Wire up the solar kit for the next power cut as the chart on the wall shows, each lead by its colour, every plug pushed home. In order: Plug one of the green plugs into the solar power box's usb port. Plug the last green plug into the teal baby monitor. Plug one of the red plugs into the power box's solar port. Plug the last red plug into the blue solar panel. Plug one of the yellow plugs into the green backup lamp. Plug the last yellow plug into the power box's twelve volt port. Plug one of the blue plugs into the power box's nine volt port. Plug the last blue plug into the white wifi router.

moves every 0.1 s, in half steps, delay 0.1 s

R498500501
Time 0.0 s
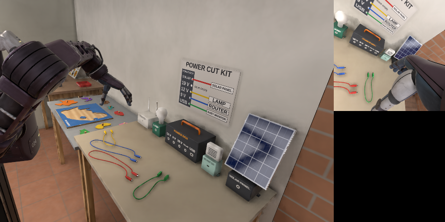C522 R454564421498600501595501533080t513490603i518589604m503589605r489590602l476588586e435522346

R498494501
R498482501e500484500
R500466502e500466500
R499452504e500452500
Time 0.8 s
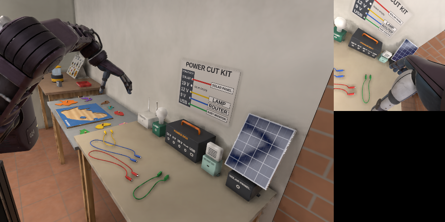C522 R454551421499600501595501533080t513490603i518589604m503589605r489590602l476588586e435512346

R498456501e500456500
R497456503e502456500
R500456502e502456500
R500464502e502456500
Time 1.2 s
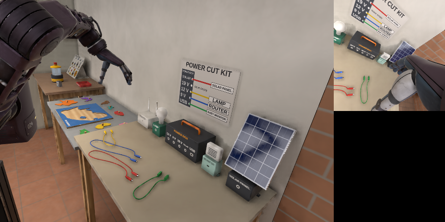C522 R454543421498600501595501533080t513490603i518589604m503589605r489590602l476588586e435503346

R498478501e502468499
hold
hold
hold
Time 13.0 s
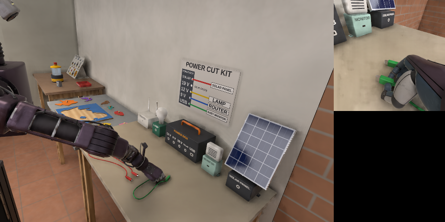C522 R500661434526582551584507446001t514528590i515546592m505537558r492534552l483533547e453581378

hold
Rm500500498r500500498l500500498
Rt502509496i499491494m500500498r500500498
R498490501t503515492i500486490m500501498r500501498l500501499
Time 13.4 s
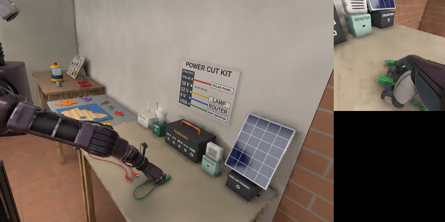C522 R500661433526582551584507446000t514528590i519546592m505537555r492534550l482533545e453581378

R500476502t504520487i502482485l500501499
R500458500
R498442500t504522487i504480485r500501499l500501499
R498440501m500500499e518452484
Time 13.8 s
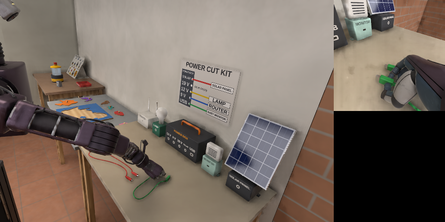C522 R500655433526582551584507446001t515528590i516546592m505538553r492535548l482534544e454578376

R498450501t503523484i505479483
R498468501500498500500r499501499
R498484501t503523484i505479482
hold
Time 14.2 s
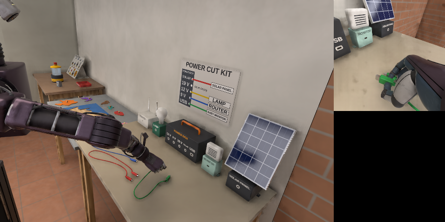C522 R500647433525582551584507447000t515529590i516546592m505538552r491536547l482535543e457570374

hold
R495498495503502503500
R489496485506504508500
R484494474511508513500
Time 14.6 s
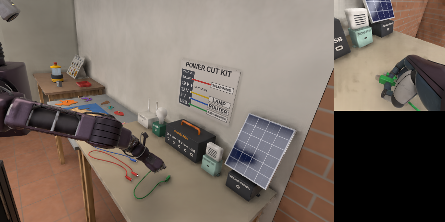C522 R500647433525582552584509446000t515529590i516546592m505538552r491536547l482535543e457570373

R476492463516510520500
R470490452521512525500
R466490443524514530500
R461490431527516535500
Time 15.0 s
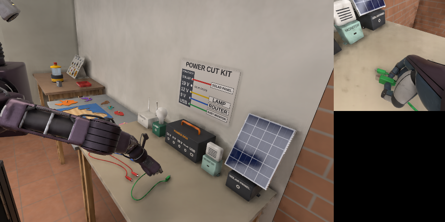C522 R495645425517579559577526442000t515529590i516546592m505538552r491536547l482535543e458568363

R456490424530516540500
R457488428530516538500
R461488437527516535500e479480417
R469490449522512528500
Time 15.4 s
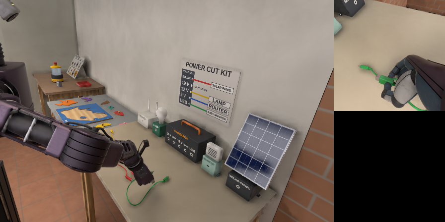C522 R487643411506569572561555442000t515529590i516546592m505538552r491536547l482535543e456565343

R475494459517510523500
R481496469512506517500
R487496478509504512500
R490498489
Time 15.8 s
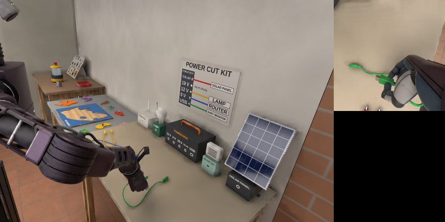C522 R483642404501561579548569446000t515529590i516546592m505538552r491536547l482535543e452562332

R495498497501502502500
hold
hold
hold
hold
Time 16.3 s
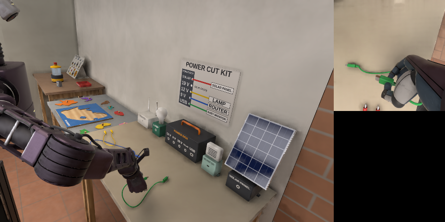C522 R482642403501560580546571446000t515529590i516546592m505538552r491536547l482535543e452562330

hold
B500498505
B500493513
B500488522
B500483531
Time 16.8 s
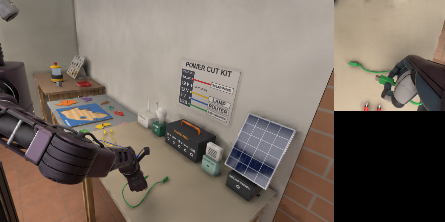C522 R482642405499560580547571447000t515529590i516546592m505538552r491536547l482535543e453562331

B500479541
B500474549
B500471556
B500467562
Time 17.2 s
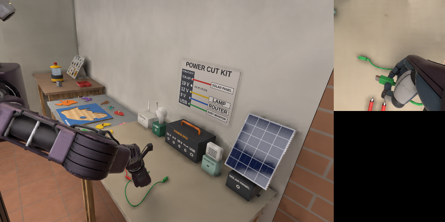C522 R484642412489560579553571454000t515529590i516546592m505538552r491536547l482535543e463562334

B501464569
B501462573
B501460577
B501458581
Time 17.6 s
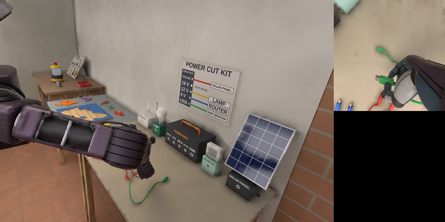C522 R483642424473560575562571466000t514529590i516546592m505538552r491536547l482535543e479562343

B502457582
B502456582
B501457581
B501458581
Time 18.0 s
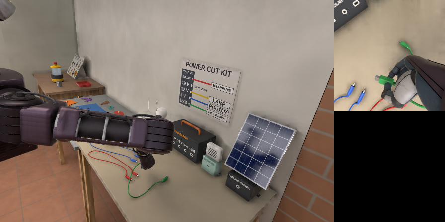C522 R480642438455560566568571482000t514529590i516546592m505538552r491536547l482535543e495562359

B502460578
B502461575
B501463570
B500467563
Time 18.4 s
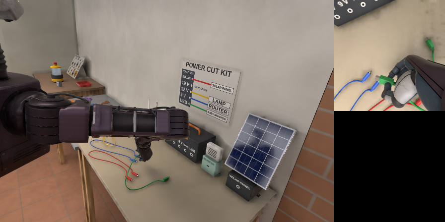C522 R474642450441560554571571498000t514529590i516546592m505538552r491536547l482535543e507562377

B500470557
B500474549
B500478541
R498500500 B500483533
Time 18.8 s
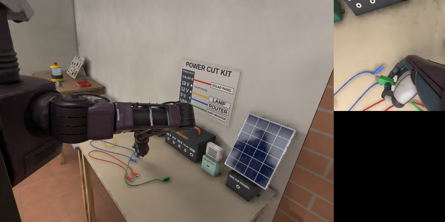C522 R468642457433560544570571509000t514529590i516546592m505538552r491536547l482535543e513562391

B500488525
B500493515
hold
hold
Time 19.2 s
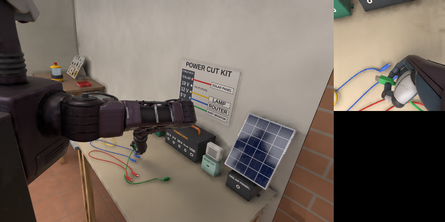C522 R466642460431560540569571514000t514529590i516546592m505538552r491536547l482535543e514562398

R499498498t505523484i505479482 B500500500
R509498498501504502500
R519500498503510507500
R534500496504516511500
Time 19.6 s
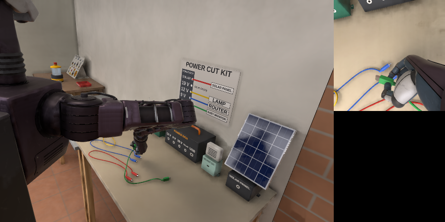C522 R466642460431559541569571513000t515529590i516546592m505538552r491536547l482535543e515562398

R547498495505522515500
R563498494508530520500
R576498493509536525500
R588498492510540529500
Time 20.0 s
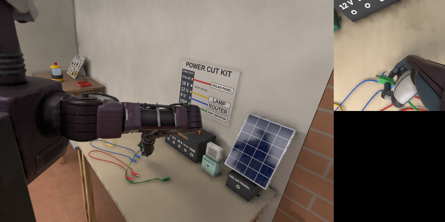C522 R476642460432550554562579505000t515529590i516546592m505538552r491536547l482535543e519563391

R597498490511546533500
R601500489511548533500e521498447
R599500489511548533500
R594498492511546531500
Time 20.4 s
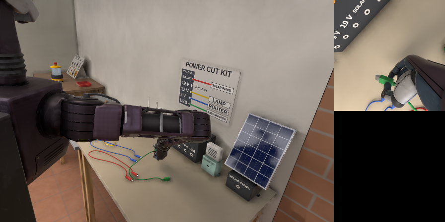C522 R496641459443532576543590494000t515529590i516546592m505538552r491536547l482535543e524564379

R588498494509544531500e507504471
R586500494510542529500
R588498494510544529500
R586502494510542529500
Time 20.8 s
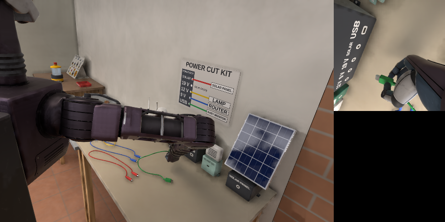C522 R513641459463516592521597491000t515529590i516546592m505538552r491536547l482535543e525565373

R579508498509536525500
R564526507506526518500
R549544518504516511500
R537552519
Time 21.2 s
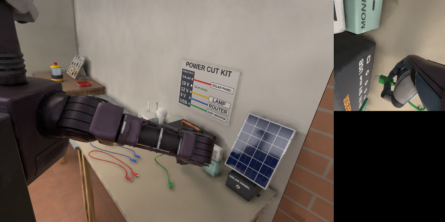C522 R529643460482508598503600493000t515529590i516546592m505538552r491536547l482535543e524575367

R525546516
R512530511
hold
R498502501
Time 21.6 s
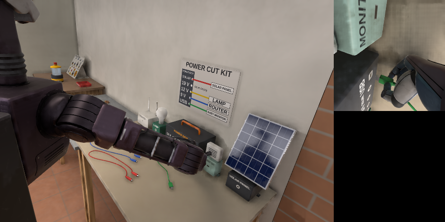C522 R534652463484507598502600493000t515529590i516546592m505538552r491536547l482535543e518586371

hold
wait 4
R498496501
hold
hold
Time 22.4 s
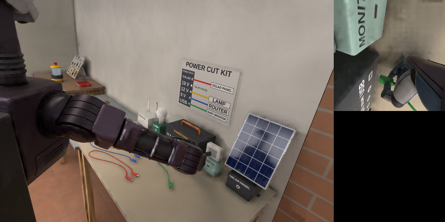C522 R534652464484507598502600493000t515529590i516546592m505538552r491536547l482535543e518587372

hold
R499500504
R500502508
R500502508502500500500
hold
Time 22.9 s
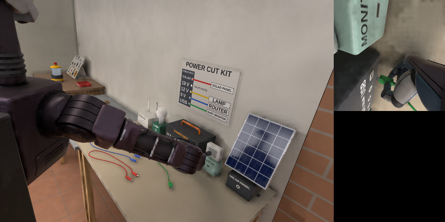C522 R534652464484507598502600493000t515529590i516546592m505538552r491536547l482535543e517587373

hold
hold
R503500503
R507500506
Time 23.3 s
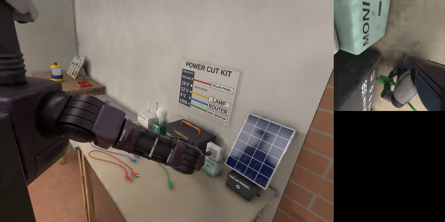C522 R534652465484507598502600494000t515529590i516546592m505538552r491536547l482535543e517588374

R508500508500500498500
R506500508
R504500507
R507500506500500500500
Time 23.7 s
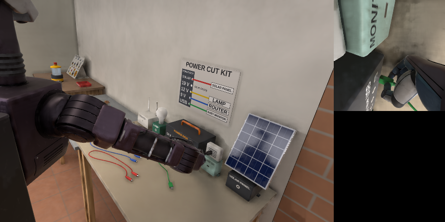C522 R536652466484507598503600493000t515529590i516546592m505538552r491536547l482535543e516588375

R505500505
hold
hold
R505500505
R507498506
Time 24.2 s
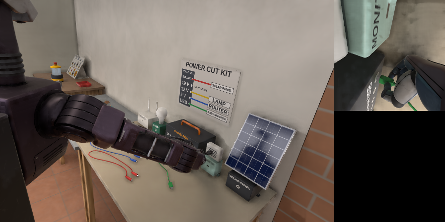C522 R536652466484507598502600493000t515529590i516546592m505538552r491536547l482535543e515589376

hold
hold
R510498509
R514496511
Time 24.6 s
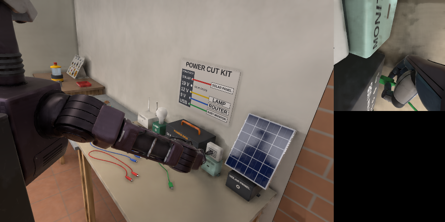C522 R536652466484507598502600493000t514529590i515546592m505538552r491536547l482535543e515589377

R517494514
R519494515
R517494514
Rt505522485
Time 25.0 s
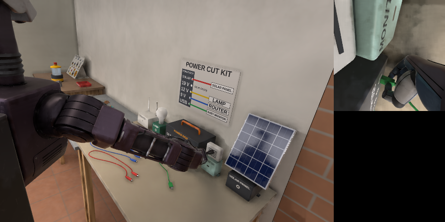C522 R538652467483507598502600493000t513530590i515546592m505538552r491536547l482535543e514589379

R504496507
R501498504
R496498499
R493500496
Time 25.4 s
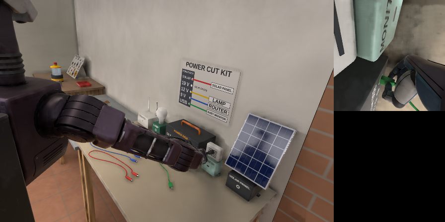C522 R538652467484507598502600493000t513530590i516546592m505538552r491536547l482535543e514589379

hold
hold
hold
Rt501512493i502488492
Rt499500500i500499500
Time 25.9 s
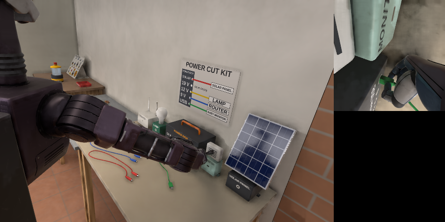C522 R537652467484507598502600493000t514529590i516546592m505538552r491536547l482535543e515589377

Rt500498500i500502500
Rt500496500i499504500
Rt500494500i499509499m500499502r500500501l500500501
Rt500494500i499510499m500499506r501497503l500499503
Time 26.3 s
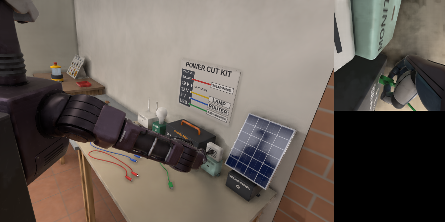C522 R537652467484507598503600493003t515526590i516547592m505538552r491536547l482535543e515589377

Rt500499500i498510499m500498506r500498505
Rt500502500i498510499m500499506r500499503l501499504
Ri498510500m500500504r500500502l500500503
Ri498510500m500500502r500500502
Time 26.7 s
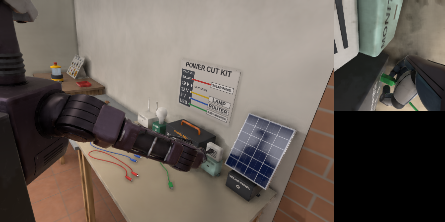C522 R537651468484507598503600494006t514524591i515551590m505535559r491534551l482534547e515588377

Ri498510501m500500502
Ri497510501m500501503r500500502l500500501
Ri497511501r500500503l501499502
R495510495m500501503
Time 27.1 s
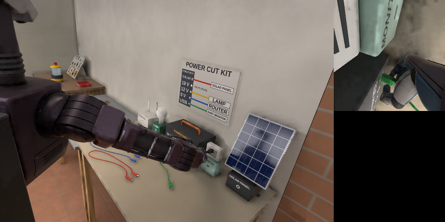C522 R537650468484507598503600493006t514525591i515552591m505536561r491534553l481534549e515588377

Rm500501503
Ri497511501
R493512494495500497500
R494512492489500493500m499501502
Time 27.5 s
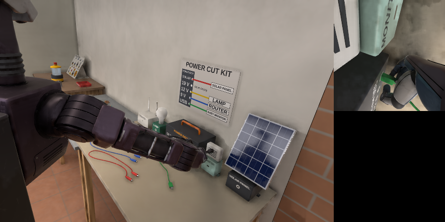C522 R537650468484507598503600493007t514525591i515553591m506537562r491534556l482533550e515588377

R490510491482500488500i498511501
R488510489477500484500t500499500
R486506489470500479500i498511500
R486504489465500475500t500498500i498510500e513424542
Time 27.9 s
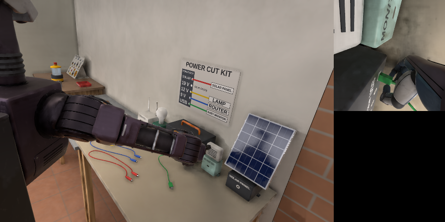C522 R536651467485521597513597481010t514524591i514557592m505537564r491534556l482533550e518582378

R489500487462500470500i498508499m500500499
R493496488458500468500t500498500i498506499
R496490491458502468500i499500500m501499498
R496488491459502466500t500500499i500499499e487478536
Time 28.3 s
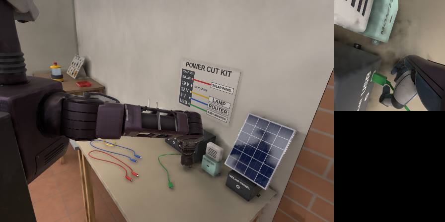C522 R535652464492548588532585457017t514522590i513566591m505537563r491534556l482533550e519568387

R492486490459502466500t501508497i502490497m500499498r500500498l500500499
R487480487462500468500t500499500i501495500m500499500r500501500l501500500
R472456471474502478500i501496501m500500501r500500501l501500500e508474492
R455436454489500485500t500496501i500499501m500500501r500500501l500500501
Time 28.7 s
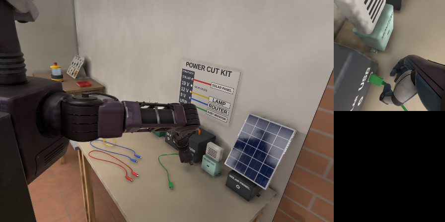C522 R534650461505569573548562438010t515525589i514559590m505536562r492534555l482533550e517564394

R442436451500502490500t500507498i501492497m500500498r500500498l500500499
R434454460506500493500t499500500i500498500m500500499r500500499l499500500
R440472474505500495500t500505499i501494499m500500498r500500498l500500498
R455482483503500497500t500496502i499502502m500500501r500500501l500500501
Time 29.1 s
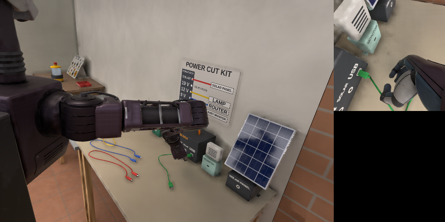C522 R524640452510568572551559438007t514525589i515555590m505536561r492534554l482533550e521558387

R475490492t500497501
Rl500500501
R496498499
hold
hold
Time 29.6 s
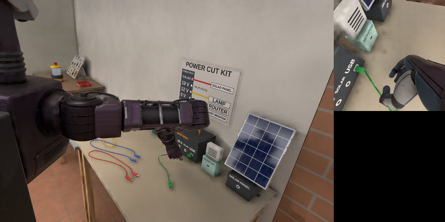C522 R520638451511568573552559438011t514522590i514556592m505536562r492534555l482533550e522557385

R495498497498504500500
R492500492494510499500
R484500488490518498500
R479500485489524495500
R476500480485532494500
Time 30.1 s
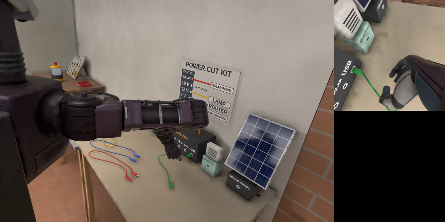C522 R519638450515570570548556433011t514522590i514556592m505536562r492534555l482533550e521557387

R473500475481538495500
R468500472477544494500e471494553
R466502471475548494500e462484563
R466500471475550492500e455478569
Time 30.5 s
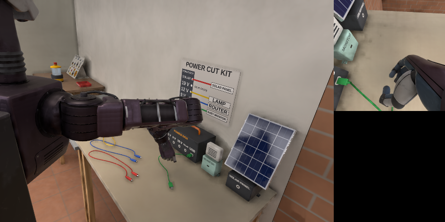C522 R514638445533577555532546417011t514522590i514556592m505536562r492534555l482533550e517558394

R466500471475550492500e448476570
R468500472477546493500e448478564
R473498475479542493500e453482551
R478498478482536496500e462490538
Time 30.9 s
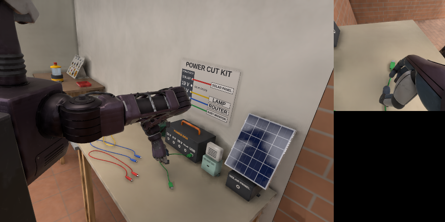C522 R508639439551581529504531405011t514522590i514556592m505536562r492534555l482533550e508553407

R482500481484528496500e465494533
R485500486488520497500
R488498491492514498500e482498516
hold
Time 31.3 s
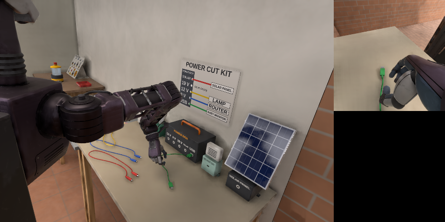C522 R505639435557582509486521403011t514522590i514556592m505536562r492534555l482533550e501552414

hold
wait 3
R499500498
R499500496
hold
